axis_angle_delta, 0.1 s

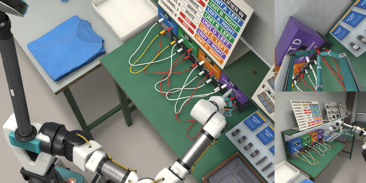R 518 -749 121, 62 -26 -74, -68 28 -67, 12, tips 0 -25 199, 6 3 197, -6 -1 196. Base. Camera -341 -786 1829, 41 22 -89, 33 -94 -9

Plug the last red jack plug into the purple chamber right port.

position: 0.4 -0.2 0.1; rotation: -0.41 -0.88 0.23 2.2; gripper: 1.6; index: -1.5 -0.4 -0.6; middle: 1.6 -0.2 -0.6
base: 0.0 0.0 0.0
